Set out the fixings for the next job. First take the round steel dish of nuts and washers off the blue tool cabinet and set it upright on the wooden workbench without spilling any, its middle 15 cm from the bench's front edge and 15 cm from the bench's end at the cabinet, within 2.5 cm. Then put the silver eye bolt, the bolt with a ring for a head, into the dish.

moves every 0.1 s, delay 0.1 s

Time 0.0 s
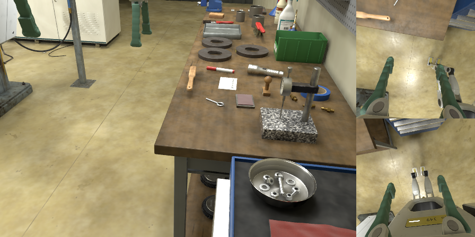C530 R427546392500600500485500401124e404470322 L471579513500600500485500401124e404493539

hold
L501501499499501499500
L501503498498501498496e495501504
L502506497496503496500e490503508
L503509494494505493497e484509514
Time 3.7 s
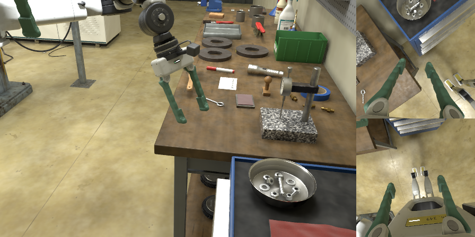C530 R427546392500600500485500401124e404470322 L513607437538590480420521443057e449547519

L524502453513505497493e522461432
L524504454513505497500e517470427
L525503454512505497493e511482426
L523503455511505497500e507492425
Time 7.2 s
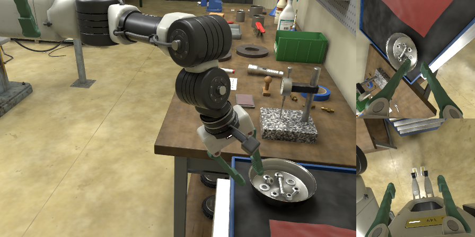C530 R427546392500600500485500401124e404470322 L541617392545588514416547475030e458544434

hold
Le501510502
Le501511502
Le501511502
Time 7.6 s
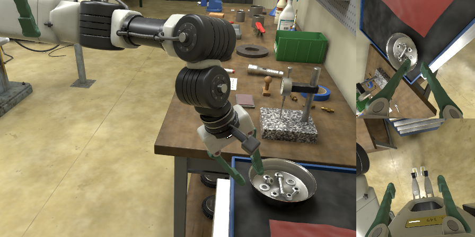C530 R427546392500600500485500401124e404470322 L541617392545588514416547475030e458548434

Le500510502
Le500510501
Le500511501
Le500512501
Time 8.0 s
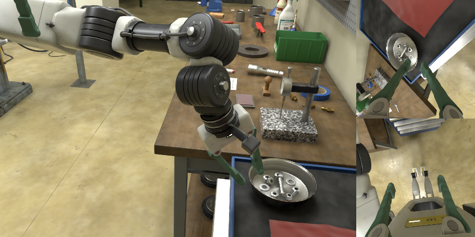C530 R427546392500600500485500401124e404470322 L541617392545588514416547474030e459552435

Le499511501
Le499512501
Le499512501
Le498514501
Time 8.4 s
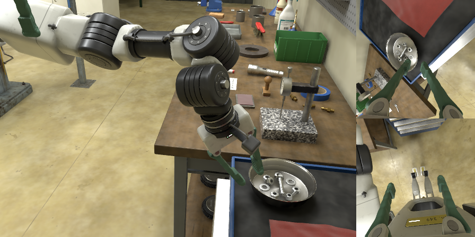C530 R427546392500600500485500401124e404470322 L541617392545588514415547474030e458557436

Le498514500
L501501500e498513500
L503504499e498509500
L506506498
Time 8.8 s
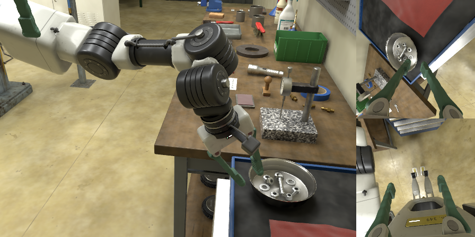C530 R427546392500600500485500401124e404470322 L541618392545588514415547475030e458563436

L507515499
L509519500
L508517501
L505513501
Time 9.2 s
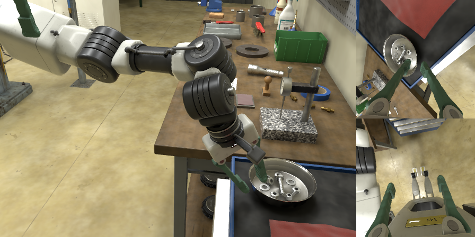C530 R427546392500600500485500401124e404470322 L543622392545588514415547474030e457565436

L503510500
L501508500
hold
hold
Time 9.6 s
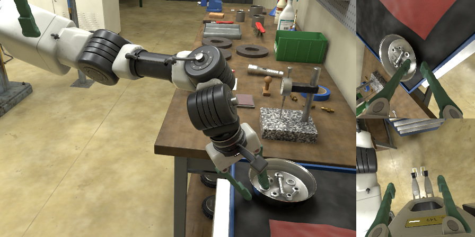C530 R427546392500600500485500401124e404470322 L545628392545588514416547474030e457567437

hold
L500500500500500500470
hold
hold
hold
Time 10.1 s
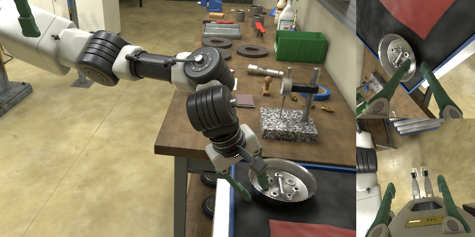C530 R427546392500600500485500401124e404470322 L545628392545588514416547475030e457567437

hold
hold
L500500500
hold
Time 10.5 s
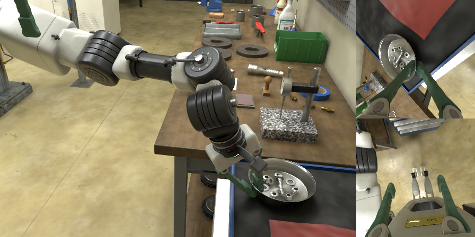C530 R427546392500600500485500401124e404470322 L545628392545588514416547474002e457567437

hold
L500499500500500499500
L500498500501500497500
L500497500502500494500
L500495500502500491500
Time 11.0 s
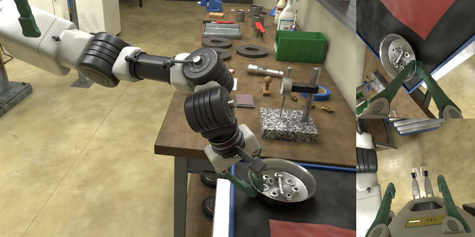C530 R427546392500600500485500401124e404470322 L545628392548587515417550475002e457568438

L499492500502500490500
L499488500503500490500
L500481501502500494500
L500475500
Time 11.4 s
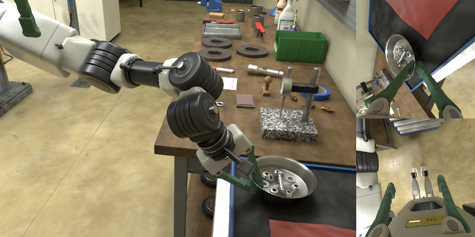C530 R427546392500600500485500401124e404470322 L545624392559579518424561477003e457575442

L499478499500500499500
L499486499
hold
L500497500
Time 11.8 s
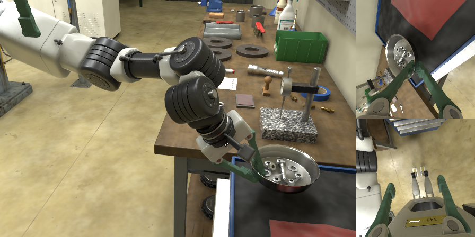C530 R427546392500600500485500401124e404470322 L545617392559579518425561477003e457572440

hold
hold
L499499499501500498500
Le498509501
Le496515502
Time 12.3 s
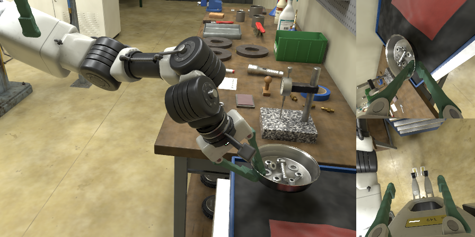C530 R427546392500600500485500401124e404470322 L545617392559578518425562477003e457572440

Le495518503
L500498500e495518504
Le495517504
Le495516504
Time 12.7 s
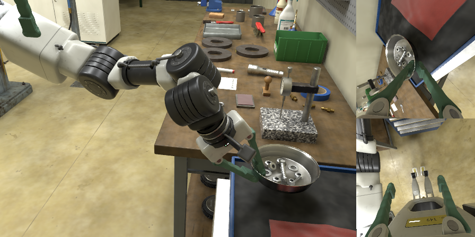C530 R427546392500600500485500401124e404470322 L545617392559579518425562477003e455579441

Le496515504
Le496514504
Le496512504
Le496511504
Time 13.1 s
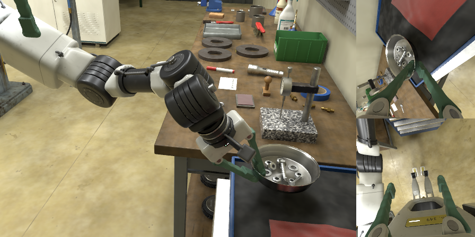C530 R427546392500600500485500401124e404470322 L545617392559579518425562477003e453585442

hold
Le496509504
L500498500
Le497508504
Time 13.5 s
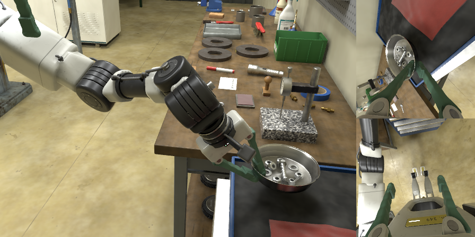C530 R427546392500600500485500401124e404470322 L545617392559579519425562477003e451588443

hold
Le497507502
L500498500500500498500
L499499502
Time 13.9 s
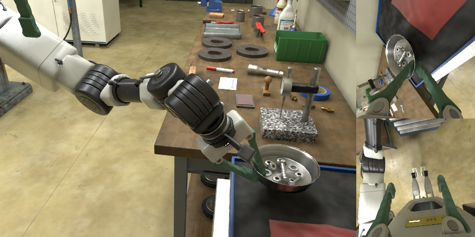C530 R427546392500600500485500401124e404470322 L545617392559579518425562477003e450591443

L497498506
L495497514
L493498525
L490498535
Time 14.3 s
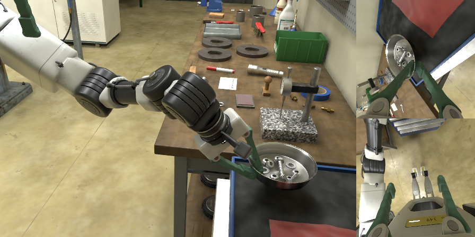C530 R427546392500600500485500401124e404470322 L544616394560578518425562477003e449594446

L486498543
L485497548e487526532
L483498549e485525532
L482499549e483524530
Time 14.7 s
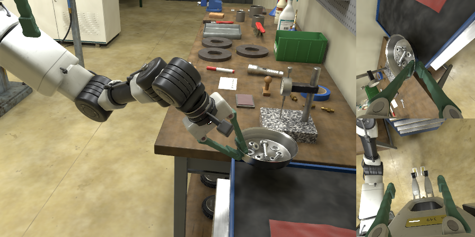C530 R427546392500600500485500401124e404470321 L539616410560578517425563477003e444605458

L483502550e482522528
L485506550e480522527
L485509549e478521526
L484510548e476520525
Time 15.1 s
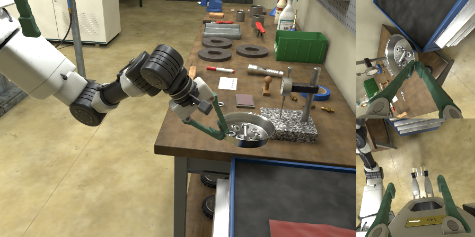C530 R427546392500600500485500401124e404470322 L530617435560578518425563477003e435616470

L483510548e474519523
L483511548e472518520
L484510548e472517517
L484511547e473515515
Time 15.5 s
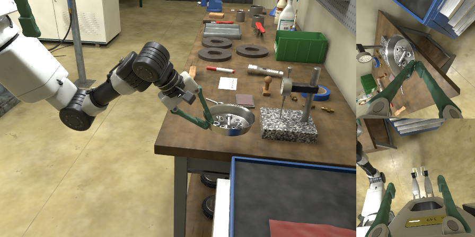C530 R427546392500600500485500401124e404470322 L522622456560578517425562477003e422626479

L485513546e472514515
L486516546e471513513
L486522543e469513509
L488526537e471511507
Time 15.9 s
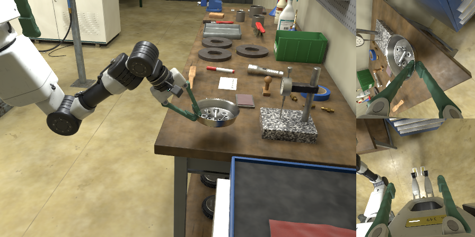C530 R427546392500600500485500401124e404470322 L515629477560578517425562477003e409633482

L491525527501499500500e477508506
L494521517500499502500e488504501
L497514509499500505500e501500493
L499508503499500506500e509498489
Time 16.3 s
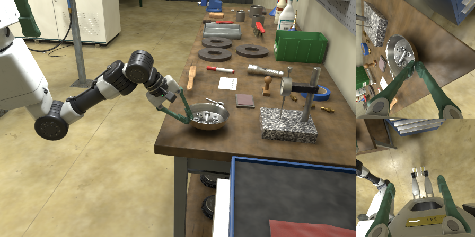C530 R427546392500600500485500401124e404470322 L510640490558579518424561476003e399637482

L500504500499500505500e510497493
L499503501499500503500e507498497
L499502501e503499498
L500503500500500501514e501499502
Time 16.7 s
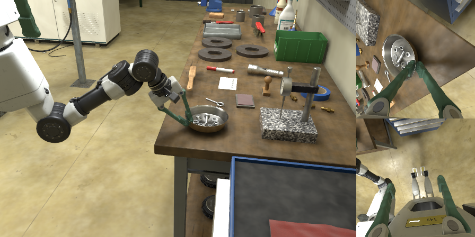C530 R427546392500600500485500401124e404470322 L510643491552584516419554476003e402637477

hold
hold
hold
hold
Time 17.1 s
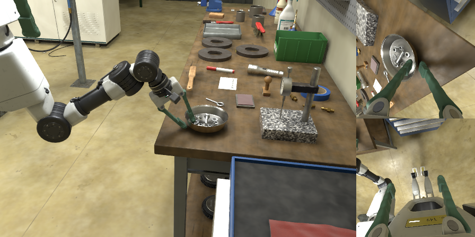C530 R427546392500600500485500401124e404470322 L510644490551585516419553476020e403636478

hold
L498494500499499502500
L496487500499500504500
L494478498498500507500
